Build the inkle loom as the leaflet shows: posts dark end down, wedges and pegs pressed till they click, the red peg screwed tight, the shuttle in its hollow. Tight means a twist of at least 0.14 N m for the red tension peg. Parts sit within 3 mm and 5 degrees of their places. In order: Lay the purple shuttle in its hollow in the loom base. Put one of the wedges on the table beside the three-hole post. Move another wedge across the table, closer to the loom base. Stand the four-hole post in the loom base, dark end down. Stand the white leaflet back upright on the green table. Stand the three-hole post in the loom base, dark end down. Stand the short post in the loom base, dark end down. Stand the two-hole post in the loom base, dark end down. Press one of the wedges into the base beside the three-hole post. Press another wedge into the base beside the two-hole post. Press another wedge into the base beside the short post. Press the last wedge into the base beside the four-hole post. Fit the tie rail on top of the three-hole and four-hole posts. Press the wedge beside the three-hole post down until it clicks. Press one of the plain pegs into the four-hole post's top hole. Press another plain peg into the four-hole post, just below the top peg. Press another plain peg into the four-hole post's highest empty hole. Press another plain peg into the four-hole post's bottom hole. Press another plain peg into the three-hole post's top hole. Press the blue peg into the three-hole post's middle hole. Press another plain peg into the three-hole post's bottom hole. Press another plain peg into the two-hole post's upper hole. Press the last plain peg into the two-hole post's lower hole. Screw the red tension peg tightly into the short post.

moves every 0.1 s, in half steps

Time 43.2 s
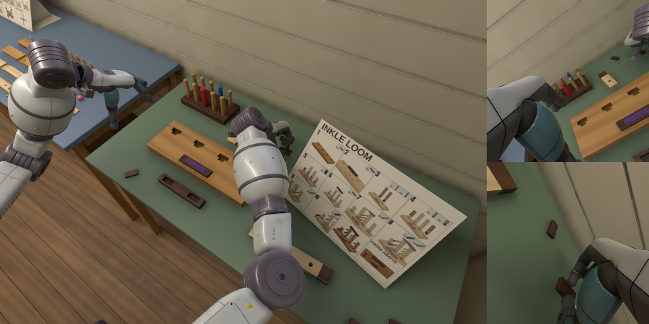C553 R535702408546585474547502588008t524536634i526575636m509555579e513661286 L411647408500600499442499418119t521514652i530370654m506370654e318676385

R470486464492462501500t501511495i502490495e543494443
R471488464494460500500t501512495i502489494e542496441
R474488460494460500500t501513494i502488493
R478490459494460502500t501514494i502487493
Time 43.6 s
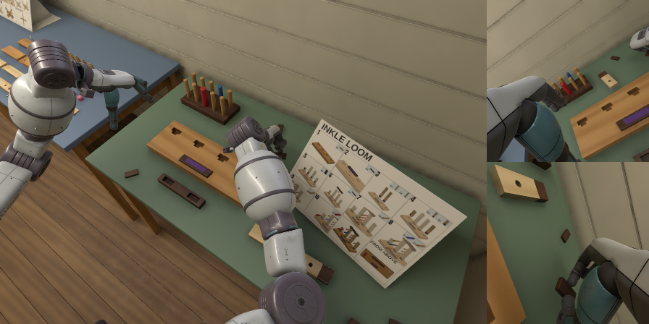C553 R530700402552583482525505597008t524536634i527575636m509556578e521661274 L411647409500600499442499418119t521514652i530370654m506370654e318676385

R481492460494462502500
R483494460495462504500
R485494459495460504500
R488496457498460505500e530494433
